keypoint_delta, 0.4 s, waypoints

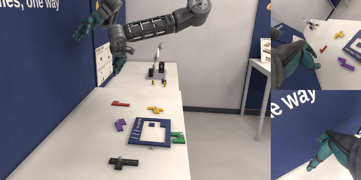R -267 111 1100, -40 67 -63, -69 24 69, 96, tips 15 -12 123, 21 106 124, 4 106 125, -13 107 122. L -93 289 1042, -32 94 11, -30 1 -95, 14, tips 15 -27 125, 15 -67 125, 6 -43 74, -10 -40 66. Base. Camera 589, 0 34 94, 100 1 0

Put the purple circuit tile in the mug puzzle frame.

R500500500 L494498513489492542510492531t500500500i500500500m500500500r500500500 B500500500
